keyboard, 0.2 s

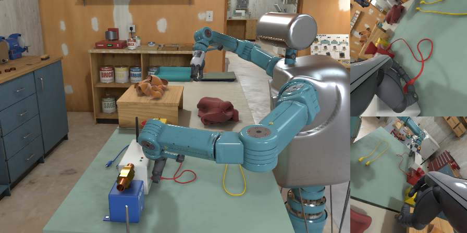R 102 348 1553, 0 100 0, -41 0 -91, 12, tips 17 27 106, 18 66 108, 6 43 74. L -59 539 984, -15 99 3, -16 0 -99, 1, tips 19 -35 106, 19 -56 108, 7 -46 63. Camera 570, 0 32 95, 100 0 0

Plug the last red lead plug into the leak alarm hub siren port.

L> x1 thumb 0 -4 -2 index 0 3 -2
